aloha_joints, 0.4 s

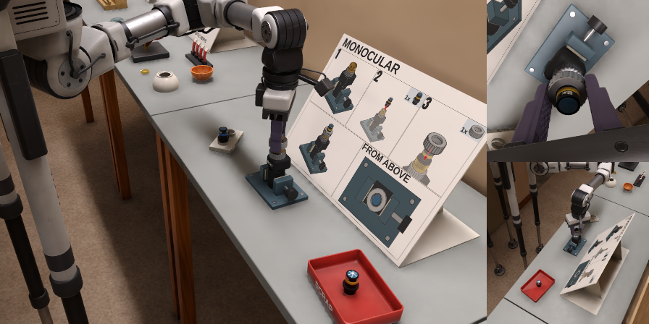R joints -11 95 79 116 80 97 128, 530 -318 117, 0 0 -100, -81 -59 0, 34. Torso joints 620. Base. Camera -81 -909 613, 56 63 -54, 75 -66 1
[-0.191, 1.665, 1.387, 2.028, 1.401, 1.693, 2.230, 0.31, 0.620, 0.000, 0.000, 0.000]

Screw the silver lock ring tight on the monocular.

[-0.185, 1.637, 1.373, 2.024, 1.419, 1.721, 2.774, 0.00, 0.620, 0.000, 0.000, 0.000]
